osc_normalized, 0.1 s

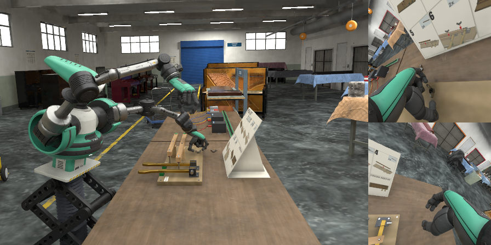R 628 -63 1180, -1 0 -100, 97 -24 -1, 31, tips 15 24 125, 24 69 125, 7 70 125, -10 40 66, -22 39 60. L 542 387 879, -11 6 -99, -68 -73 4, 31, tips 15 -15 108, 16 -79 109, 6 -44 74, -10 -41 66, -22 -39 60. Base. Camera 1030 -1336 1376, -31 93 -18, 95 31 -2

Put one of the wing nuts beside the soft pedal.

[0.000, 0.000, 0.000, 0.000, 0.000, 0.000, 0.36, 0.000, 0.000, 0.000, 0.000, 0.000, 0.000, 0.000, 0.000, 0.000, 0.000, 0.000, 0.000, 0.000, 0.000, 0.000, 0.003, 0.003, -0.012, 0.053, -0.015, 0.028, 0.43, 0.007, -0.028, -0.003, 0.005, 0.023, -0.003, 0.000, 0.000, 0.000, 0.000, 0.000, 0.000, 0.000, 0.000, 0.000, 0.000, 0.000, 0.000]
